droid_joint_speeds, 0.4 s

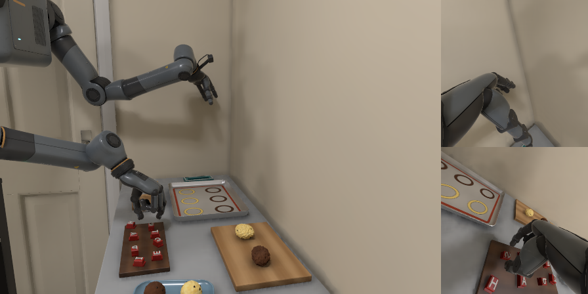R joints -3 25 -49 91 -24 -55 76, 446 -136 57, 1 0 -100, 98 -20 1, 18, tips 17 22 123, 26 70 125, 6 44 75, -13 40 67. L joints 26 11 -11 87 -31 -90 96, 658 322 353, 41 7 -91, -17 -97 -15, 96, tips 17 13 122, 29 -106 123, 6 -107 125, -18 -107 121. Torso joints 945. Camera 548 -963 418, 11 97 -20, 99 -11 1

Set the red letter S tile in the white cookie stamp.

[0.03, -0.07, -0.01, -0.25, -0.08, 0.15, 0.10, 0.81, 0.000, 0.000, 0.000, 0.000, 0.000, 0.000, 0.000, 0.000, 0.000, 0.000, 0.000, 0.000, 0.00, 0.00, 0.00, 0.00, 0.00, 0.00, 0.00, 0.00, 0.000, 0.000, 0.000, 0.000, 0.000, 0.000, 0.000, 0.000, 0.000, 0.000, 0.000, 0.000, 0.000]
